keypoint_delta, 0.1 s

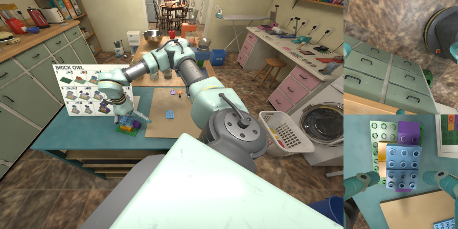R -221 491 376, 2 100 7, 69 -6 73, 116, tips 0 -42 146, 37 22 147, -98 57 126. L -521 339 -226, 0 100 0, 59 0 81, 142, tips 0 82 147, 71 -41 147, -71 -41 147. Base. Head -54 50. Camera 1433, 0 77 64, 100 0 0

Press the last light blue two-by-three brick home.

R496488512486493487504509482t500500500i500500500m500499500 L500500500 B500500500
